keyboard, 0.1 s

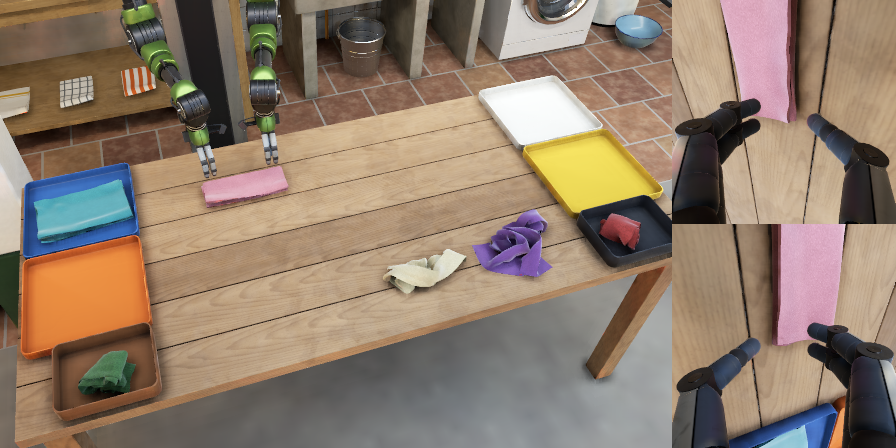R -402 1321 1425, 14 94 -32, 37 -35 -86, 48, tips 0 -33 145, 12 32 146, -12 32 146. L -212 1322 1484, 8 94 -34, -20 34 92, 48, tips 0 33 146, 12 -32 147, -12 -32 147. Base. Camera 1393, 0 74 67, 100 0 0

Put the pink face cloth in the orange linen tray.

R> d1 f5 s3 i1 L> d1 f4 s3 i1
